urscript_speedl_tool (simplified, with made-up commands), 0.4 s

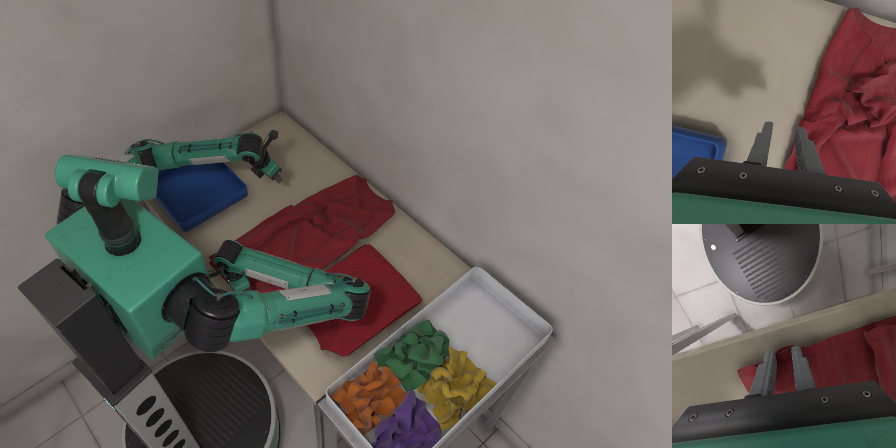R -308 1515 902, 0 100 0, -55 0 83, 21. L -211 1395 1292, 27 93 26, 71 0 -71, 29. Base. Camera 1543, 0 79 61, 100 0 0

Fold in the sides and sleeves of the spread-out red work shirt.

right: speedl(in_tool([-0.007, 0.000, -0.061, 0.00, 0.00, 0.00]), a=5)
right: rq_move(198)
left: speedl(in_tool([-0.070, 0.058, 0.016, -0.01, -0.08, 0.04]), a=5)
left: rq_move(188)
set_base([0.000, 0.000, 0.000])
